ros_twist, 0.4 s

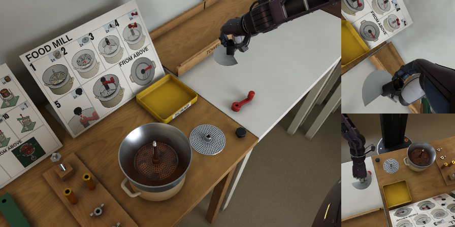R 506 -449 223, 1 -30 -95, 99 -9 4, 16, tips 12 25 104, 22 54 105, 6 54 105, -9 36 47, -18 35 43. Base. Camera 189 223 804, 39 -47 -79, -77 -64 0

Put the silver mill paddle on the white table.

twist: {linear: {x: 0.003, y: -0.039, z: -0.006}, angular: {x: -0.03, y: -0.01, z: 0.00}}
gripper: {position: 0.001}
thumb: {thumb_x: 0.003, thumb_y: 0.002, thumb_z: 0.000}
index: {index_x: -0.001, index_y: -0.003, index_z: 0.000}
middle: {middle_x: 0.000, middle_y: 0.000, middle_z: 0.000}
ring: {ring_x: 0.000, ring_y: 0.000, ring_z: 0.000}
little: {little_x: 0.000, little_y: 0.000, little_z: 0.000}
cmd_vel: {linear: {x: 0.000, y: 0.000}, angular: {z: 0.000}}
